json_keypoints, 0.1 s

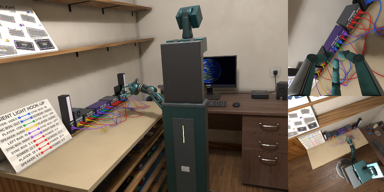R 183 540 1006, 10 90 -43, 7 -44 -90, 15, tips 0 -16 152, 14 8 153, -14 8 152. Base. Camera -1361 -313 1426, 89 39 -25, 38 -92 -9
{"arm": {"points": [170.7, 432.4, 1057.2, 182.0, 547.8, 1021.6, 184.5, 532.4, 990.0], "thumb": [0.0, -15.5, 152.5], "index": [13.8, 7.9, 152.8], "middle": [-14.2, 8.2, 152.4]}, "base": [0.0, 0.0, 0.000]}

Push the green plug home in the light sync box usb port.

{"done": true}
